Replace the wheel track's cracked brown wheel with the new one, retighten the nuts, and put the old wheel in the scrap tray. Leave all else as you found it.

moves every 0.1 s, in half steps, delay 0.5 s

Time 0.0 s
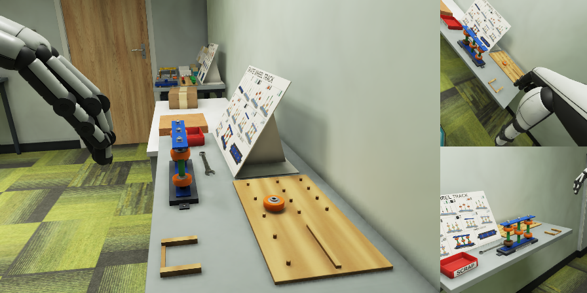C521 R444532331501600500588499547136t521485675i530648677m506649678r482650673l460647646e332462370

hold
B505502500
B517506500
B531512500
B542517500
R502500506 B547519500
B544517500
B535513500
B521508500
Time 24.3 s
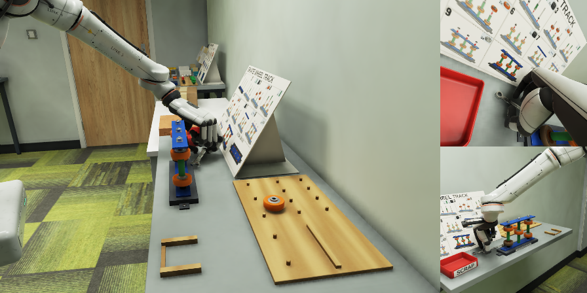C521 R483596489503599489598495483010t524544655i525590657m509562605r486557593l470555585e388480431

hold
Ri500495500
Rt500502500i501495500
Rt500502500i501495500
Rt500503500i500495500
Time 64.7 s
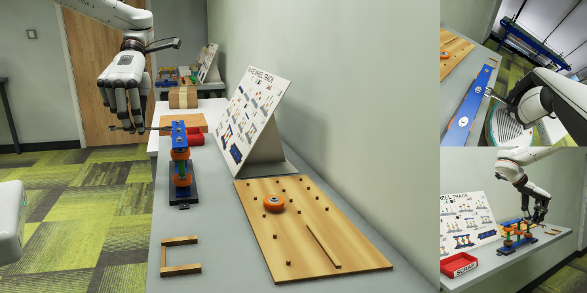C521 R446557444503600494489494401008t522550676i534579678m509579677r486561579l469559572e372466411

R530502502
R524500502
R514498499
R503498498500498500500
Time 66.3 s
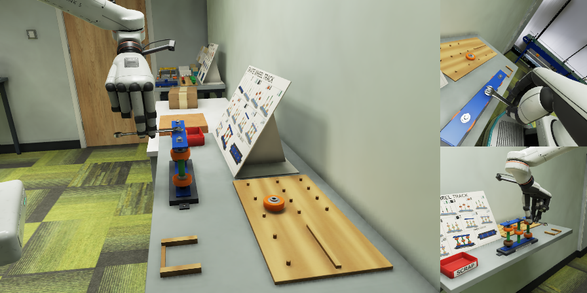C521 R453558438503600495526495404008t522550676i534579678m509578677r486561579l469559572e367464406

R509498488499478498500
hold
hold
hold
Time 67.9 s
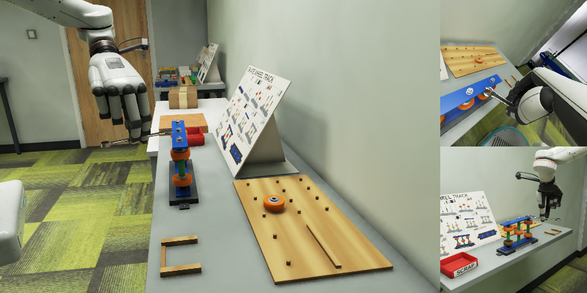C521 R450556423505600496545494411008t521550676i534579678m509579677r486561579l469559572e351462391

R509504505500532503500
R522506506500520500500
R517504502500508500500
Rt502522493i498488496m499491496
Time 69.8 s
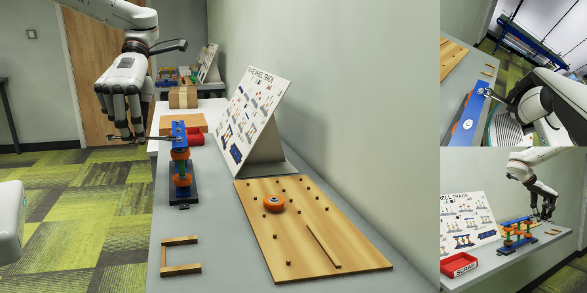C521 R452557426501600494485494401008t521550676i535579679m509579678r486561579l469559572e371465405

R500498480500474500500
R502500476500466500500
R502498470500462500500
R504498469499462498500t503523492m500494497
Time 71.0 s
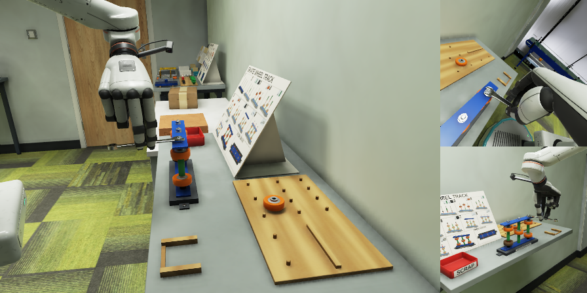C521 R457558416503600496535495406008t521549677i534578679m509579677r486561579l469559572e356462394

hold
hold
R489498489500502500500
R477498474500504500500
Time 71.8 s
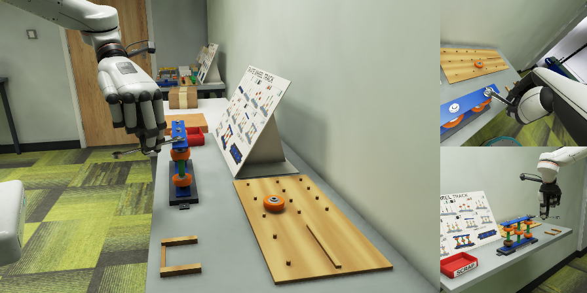C521 R460558412506600497560494420008t521550676i534579679m509579678r486561579l469559572e348462389

R498484484498514501500
R507498487498524501500
R513510485498536501500
R517516479500548500500
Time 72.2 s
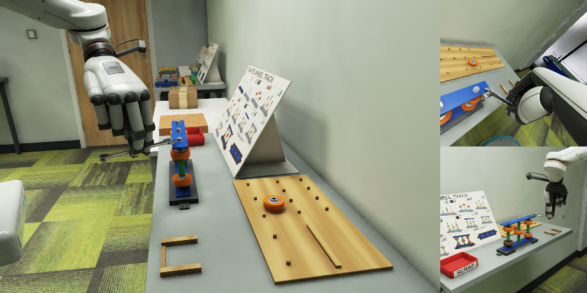C521 R454557405506600497558494419008t521550676i535578679m509579678r486561579l469559572e340463386

R520520477500556500500
R523524474498564501500
R523524474498564501500
R523526472498564501500
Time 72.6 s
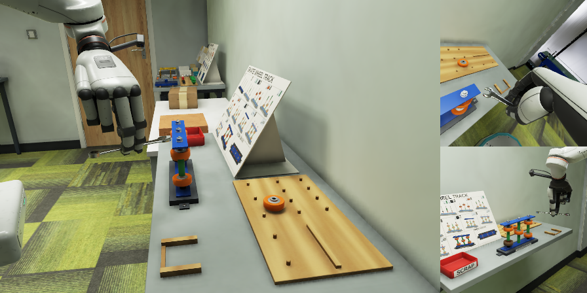C521 R453554401505600496549494413008t521550676i535578679m509579678r486561579l469559572e340463386

R523524472498566501500
R523526472500564500500
R524528469500564500500
R527530463500564500500
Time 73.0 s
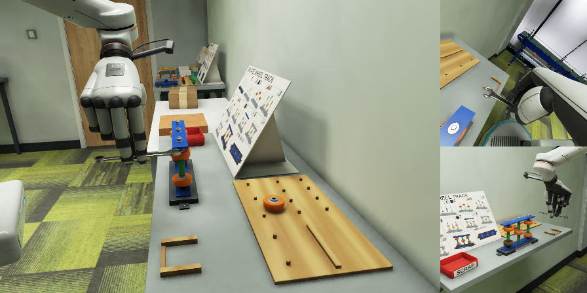C521 R458559395503600495503495400008t521550676i535578679m509579678r486561579l469559572e362463396

R534538456500562500500
R542546447500560500500
R549556439500554500500
R553560431500546500500t504522493i497488495
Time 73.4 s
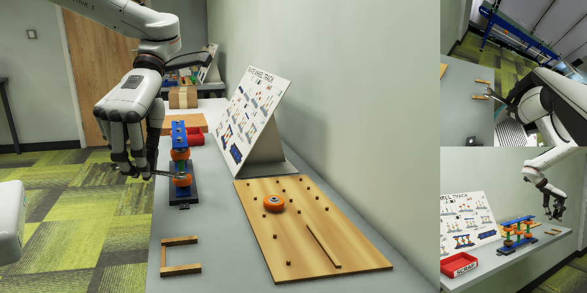C521 R463565389500600494455495411008t521550676i535578679m509579678r486561579l469559572e383468399

R544558440502534499500
R534552453500524497500
R517540474499512496500
R505530491
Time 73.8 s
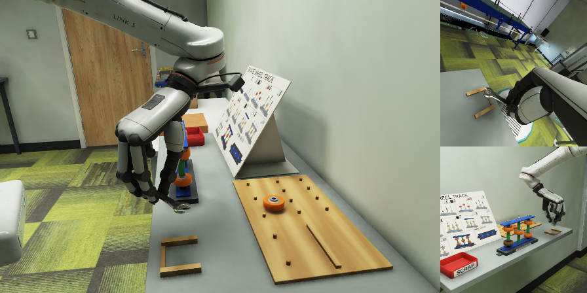C521 R470572380497600495422494438008t521550676i535578679m509579678r486561579l469559572e399475397

R500522500500498497500
R498520501
R498510501
hold
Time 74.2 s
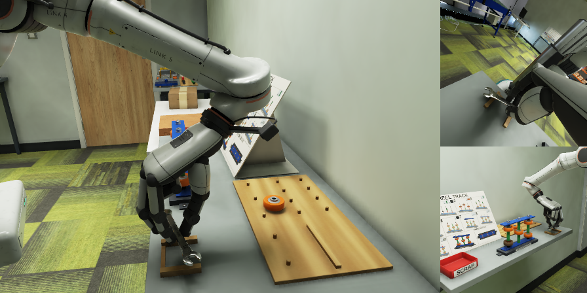C521 R480586368494600496407493463008t522550677i534578678m509579678r486561579l469559572e416489390

hold
Rt501511497i498494498m500496498
Rt499500500i500499500m500499500
Rt500499500i500501500m500501500
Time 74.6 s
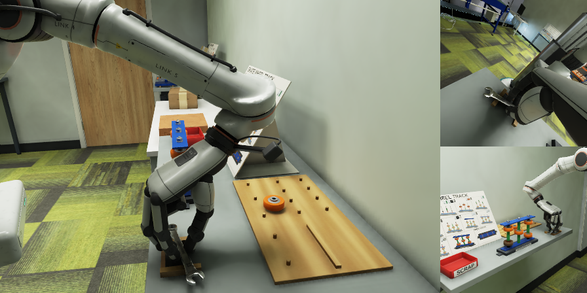C521 R481592366495600496407494465007t522550676i534579678m509579678r486561579l469559572e418491389

Rt500499500i500501500m500502500
Rt500498500i500502500m500502500
Rt500497500i500503500m500503500
Rt500492500i500510499m500507500r500498505l501498505
Rt500492500i499508499
Rt500493500i499505500r500498510l501498508
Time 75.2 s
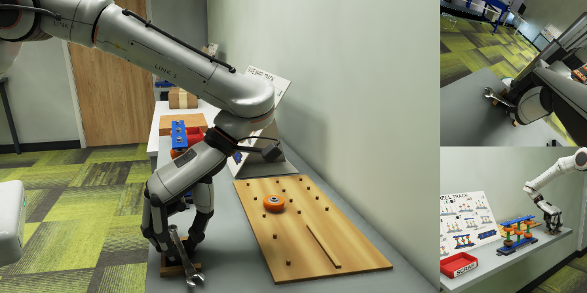C521 R481592366495600496407494464011t522548677i535580679m509581678r486561579l469559572e418491389

Rt500495500r500498507l501499506
Rm500501500r500500505l500500504
R497496500i500499500r500500503l500500502
R497484500t500499501r500500503l500500502
R500466500t500502501
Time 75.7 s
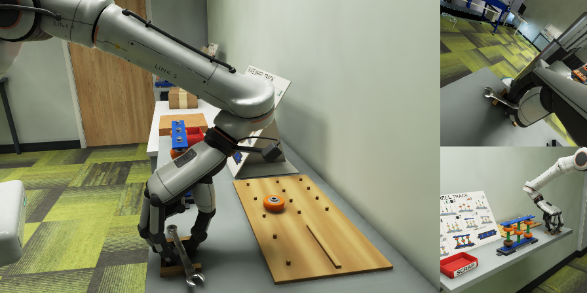C521 R481592367495600496407494464024t522543676i534589678m509588678r486559583l469557576e418491389

R500464500t500505500r500499502l501499502
R497480500
R497494500
hold
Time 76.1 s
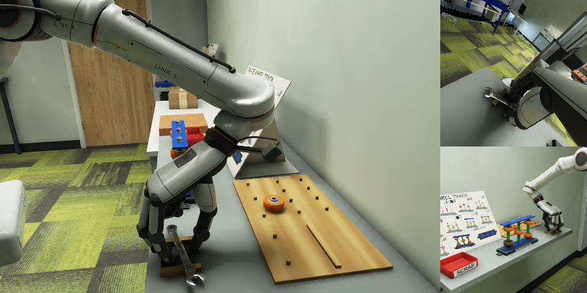C521 R481592366495600496407494464029t521538676i533589678m509589678r486558592l469556582e417490389

Rt500501500
hold
hold
R497498502
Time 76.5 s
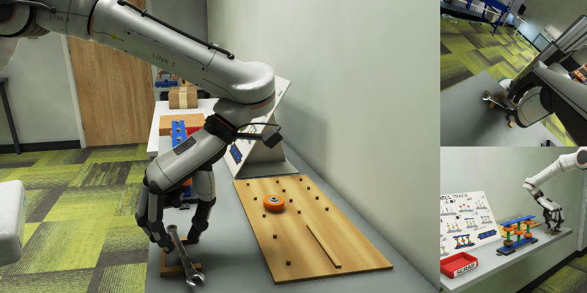C521 R481586366496600496407494464025t522543677i534589678m509589678r486557594l470555585e416489389

hold
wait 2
Rt506503500i501507501m500501500
Rt538519495i503536501m500517505r500499507l500500502
Rt564544478i505579487m500562505r498510545l500500520
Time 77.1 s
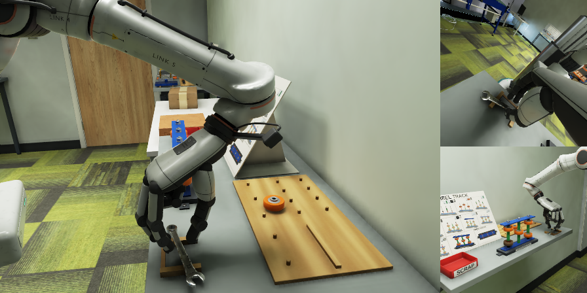C521 R481586367495600496407494464024t522544677i534589678m509589678r486557594l470555585e416489390

Rt561566456i503587472m499600485r491567575l489531557
Rt526575441i501570461m497592470r491631545l475591551
Rt493560449i499535472m497558466r492626498l469612510
Rt487531473i500514486r497569473l483579478
Rt493507495i498498502m499506494l497527481
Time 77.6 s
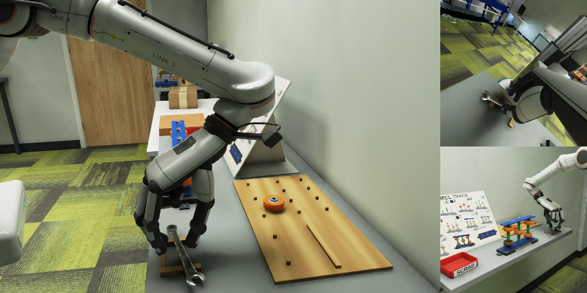C521 R481586367495600496407494464032t549555675i536615680m509602682r486555600l470555587e416489390

Rt500488511i490468527m499470521r500490507
Rt491469519i485423542m499402526r503439524l503475515
Rt475452516i490388530m502363479r507379497l516416516
Rt457442501i497410509m503394437r509383443l525392473
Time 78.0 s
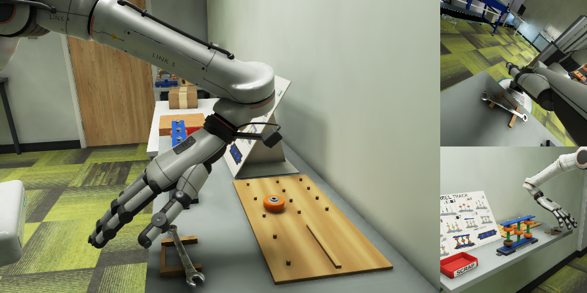C521 R481586367495600496407494464043t589641608i538701641m507710652r476690654l441658636e416489390

Rt460452490i501452497m505455440r507434431l519423447
Rt474471492l513476450
Rt490490495i500494499m500498491r501498489l504498479
Rt494496498i500497499m500500494r500500492l501500492
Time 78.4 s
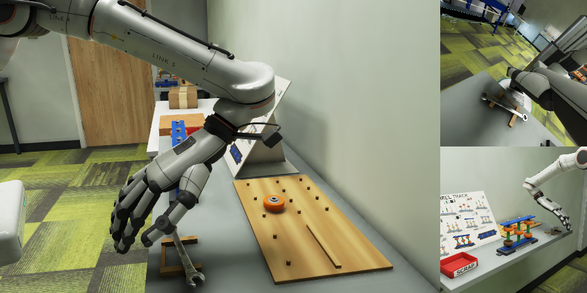C521 R481586367495600496407494464000t579622623i524645678m505637678r478651669l444651638e416489390

R498488504500496500500t496497497i501493498r500501493l500500497
R497472510497488500500t498498498
R496462521497476500500
R493464533496462501500
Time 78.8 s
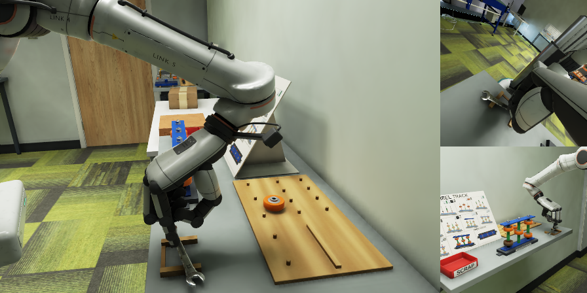C521 R481586367495600496407494464000t534567617i524575679m509561611r486556601l468555590e416489390

R492466545494450502500
R492462552493440501500
R492460555491436502500
R490460556491434502500
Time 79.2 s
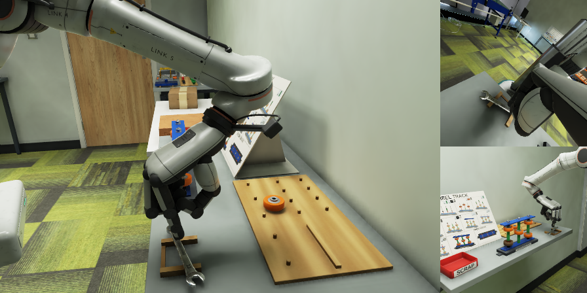C521 R481583368496600495409494458000t530563614i525568677m509562606r486557594l468555585e415488391

R490460556491434502500
R491458553493436501500
R491460553494434502500
R491460553494434502500
